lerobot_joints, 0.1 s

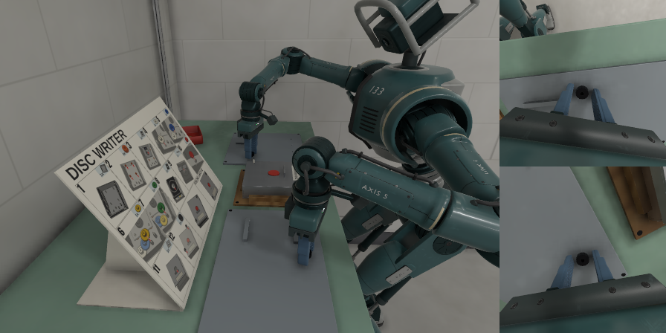R joints 105 21 -107 92 -76 78 -93, 470 -56 15, 1 0 -100, 33 94 0, 36. L joints -25 80 34 121 87 -102 6, 319 427 15, 0 0 -100, 33 94 0, 34. Torso joints 301. Base. Camera 385 914 448, 8 -89 -45, -100 -9 -1
{"right_j1.pos": 105.2, "right_j2.pos": 20.6, "right_j3.pos": -107.4, "right_j4.pos": 91.8, "right_j5.pos": -76.3, "right_j6.pos": 77.8, "right_j7.pos": -92.9, "right_grip.pos": 33, "left_j1.pos": -25.4, "left_j2.pos": 79.8, "left_j3.pos": 34.4, "left_j4.pos": 121.1, "left_j5.pos": 86.7, "left_j6.pos": -102.3, "left_j7.pos": 6.3, "left_grip.pos": 31, "t1.pos": 301.3, "forward.pos": 0.0, "left.pos": 0.0, "turn_left.pos": 0.0}

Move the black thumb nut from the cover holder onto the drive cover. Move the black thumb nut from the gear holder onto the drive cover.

{"right_j1.pos": 105.1, "right_j2.pos": 20.8, "right_j3.pos": -107.2, "right_j4.pos": 91.8, "right_j5.pos": -76.2, "right_j6.pos": 77.8, "right_j7.pos": -93.1, "right_grip.pos": 12, "left_j1.pos": -25.4, "left_j2.pos": 79.8, "left_j3.pos": 34.4, "left_j4.pos": 121.1, "left_j5.pos": 86.6, "left_j6.pos": -102.3, "left_j7.pos": 6.3, "left_grip.pos": 13, "t1.pos": 301.3, "forward.pos": 0.0, "left.pos": 0.0, "turn_left.pos": 0.0}
